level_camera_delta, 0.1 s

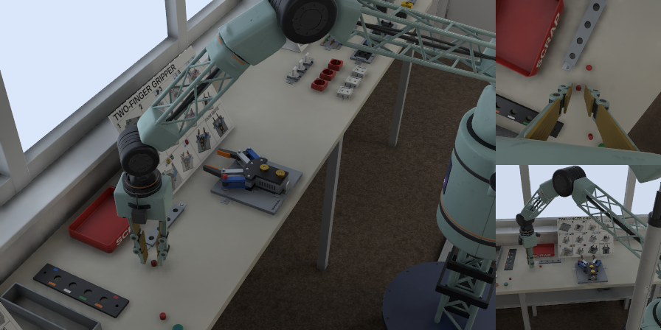R -239 1263 1136, 0 100 0, 99 0 -14, 33. Base. Camera 2105, 0 65 76, 100 0 0

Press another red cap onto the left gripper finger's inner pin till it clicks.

R500514500500500500500 B500500500
